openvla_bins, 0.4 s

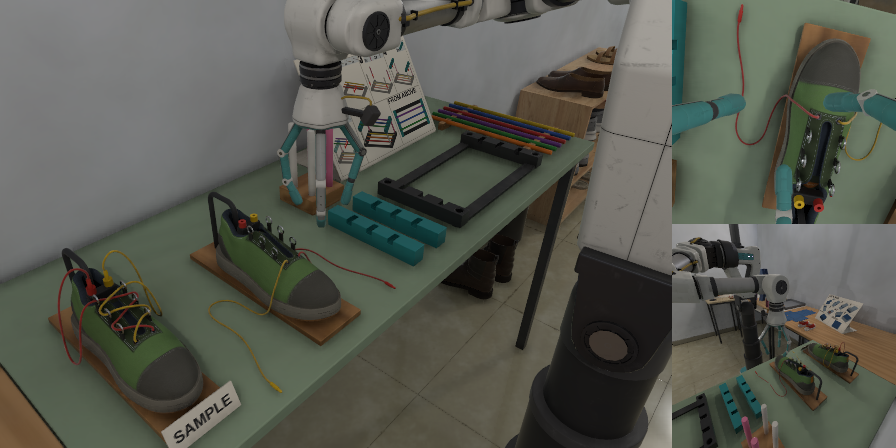R -23 -30 871, -1 84 54, -86 27 -43, 75, tips 0 -44 200, 39 22 200, -38 22 199. Camera 1419, 1 -84 -54

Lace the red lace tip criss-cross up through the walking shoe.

164 162 159 129 146 139 57 128 140 128 118 122 128 138 122 128
